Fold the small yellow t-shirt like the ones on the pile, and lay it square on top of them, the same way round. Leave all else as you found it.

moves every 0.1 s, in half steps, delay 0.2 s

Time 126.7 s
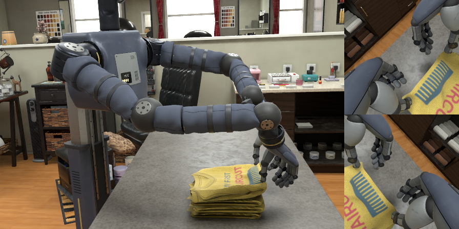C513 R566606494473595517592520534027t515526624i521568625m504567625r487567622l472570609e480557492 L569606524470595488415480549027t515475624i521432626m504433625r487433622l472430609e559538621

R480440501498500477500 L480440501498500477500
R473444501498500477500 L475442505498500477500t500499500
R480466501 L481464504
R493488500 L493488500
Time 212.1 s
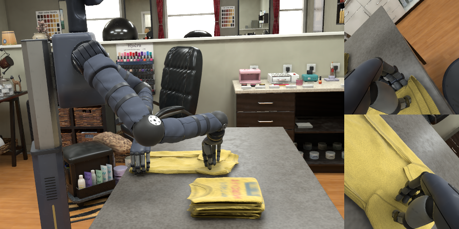C513 R530630587500600496488504599020t515529624i521562626m504565625r488563622l472566609e479573512 L462632587501600505514495599020t515472624i521436626m504437625r488439622l472435609e462572686

Rt500504500i500493499m500495500r500494500l501494500 Lt500495500i500507500m500505500l500506500
Rt500504500i500493499m500495500r500494500l500494500 Lt500495500i500507499m500505500r500505500l501506500
Rt500505500i500494499m500495500r500494500l500495500 Lt500495500i500508499m500506500r500505500l501506500
Rt500505500i500496499m500495500r500494499l500495500 Lt500494500i500507499m500506500r500505500l500506500
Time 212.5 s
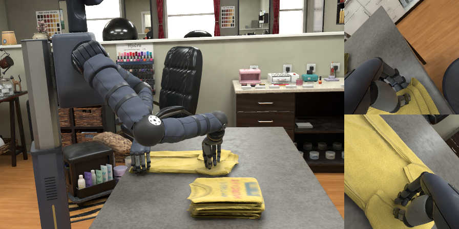C513 R530630587500600496488504599007t515534624i521554626m504558625r488555622l473558609e479573512 L462632587501600505514495599008t515467624i521444626m504444626r488446622l472443609e462572686

Rt500505500i500497499m500495500l500494500 Lt500493499i500506498m500506499r500504500
Rt500506500m500495500 Lt500495499i499504499m500502499
Rt500506500m500495500r500499500 Lt500490497i499506498m500503498
Rt500507500m500496500 Lt501486496i499509497m501504498
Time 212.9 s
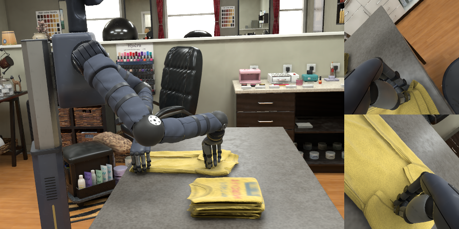C513 R530630587500600496488504599000t515539625i521549625m504551625r487548621l472550610e479573512 L462632587501600505514495599001t515465626i522449626m504449626r488452622l472451610e462572686

Ri500499500m500499500 Li499509497
Rt501509497i499496499m500498499 Lt501485495
Rt501514495i499491497m500496498 Lm500505498
Rt501515495m500495498
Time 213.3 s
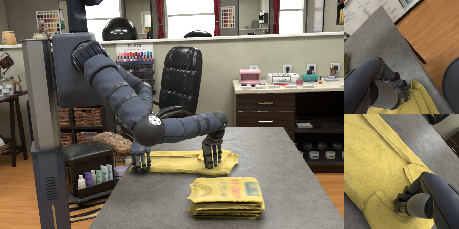C513 R530630587500600496488504599000t515542626i522551626m504549626r487547621l472549609e479573512 L462632587501600505514495599000t515465625i522450626m504449626r488453622l472451610e462572686

Ri499491497
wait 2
Rt503520493i498488495m501494497 Lt502480493i498511496m501506497
Rt503525490i498485494m501493496 Lt502474490i498514494m501507496
R499494502 L501496503497500501500
R499486504 L501488506496500499500
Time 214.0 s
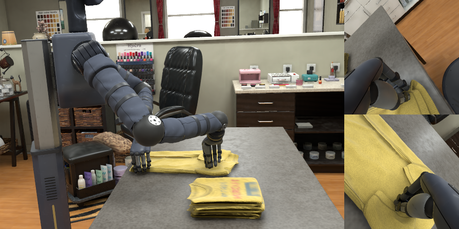C513 R530630587500600496488504599000t514544625i521550626m503548626r487547621l472549609e479573512 L462632587501600505514495599000t515465625i521450626m504450626r488453622l472451610e462572686

R501480506497502501500 L501482506494500501500e502490516
R501476506 L501478506494500501500e502488516
R501476506497502501500 L499478504493500500500e501490517
R499476504496502499500 L498478506493500500500
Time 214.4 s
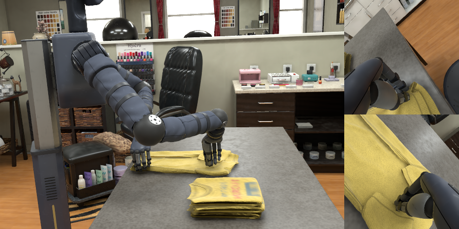C513 R530628588500600496489504599000t513544625i520550625m503547626r487547621l472549609e480572512 L462630588500600503514497599000t514465625i520450625m504450626r488453622l472451610e462571688

R499478504 L500482507494500501500
R501482506t502499499i501501500m501503499r500504500l500504500 L501484506494500501500
hold
R499498502m501502500 L500496500
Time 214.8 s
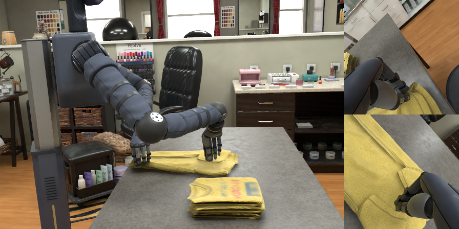C513 R530623589500600493490507599000t513544625i520550625m503547626r487547621l472549609e482570512 L462625589500600498514502599000t514465625i520450625m504450626r488453622l472451610e462569692

Rt502514495i499492497m501497499
R500500500t503521492i499488496m501495498
Rt503518493i499489496m501496498
Rt502509496i499493497m500498498
